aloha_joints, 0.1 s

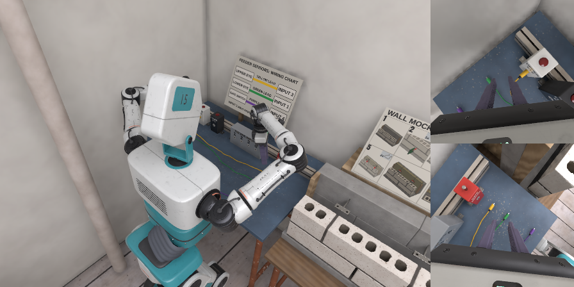R joints 114 16 -104 82 -74 97 -56, 494 -102 169, 5 -21 -98, -88 -48 6, 34. L joints 115 61 -118 80 86 -82 76, 538 504 109, 16 25 -96, 85 -53 0, 34. Torso joints 306. Base. Camera -391 -615 1130, 55 52 -66, 69 -72 0
[2.012, 1.065, -2.067, 1.404, 1.506, -1.423, 1.324, 0.27, 1.990, 0.276, -1.807, 1.433, -1.293, 1.685, -0.981, 0.26, 0.306, 0.000, 0.000, 0.000]

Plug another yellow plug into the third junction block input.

[2.059, 1.063, -2.127, 1.411, 1.522, -1.445, 1.449, 0.27, 1.965, 0.251, -1.844, 1.382, -1.318, 1.669, -0.882, 0.26, 0.303, 0.000, 0.000, 0.000]
